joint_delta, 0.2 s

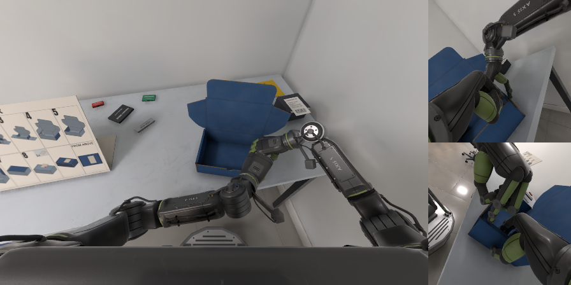R joints 18 38 -22 99 -99 79 118, 406 -179 839, 1 12 -99, 9 99 12, 23, tips 18 24 123, 21 62 125, 4 62 125, -15 60 121, -29 75 109. L joints 24 5 -77 111 -24 -66 53, 350 -171 890, 39 -27 -88, -72 50 -48, 0, tips 21 -44 80, 17 -49 125, 6 -44 75, -10 -40 67, -22 -39 60. Torso joints 460. Base. Head 0 55. Camera 93 -1 1418, 57 0 -82, 0 -100 0

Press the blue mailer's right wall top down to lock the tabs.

R499500500501499500500499t498501500i500500500m500500500r500500500l501501500 L508495501507512484493500t501500500i500499500m500500500r500500500l500500500 B500500500
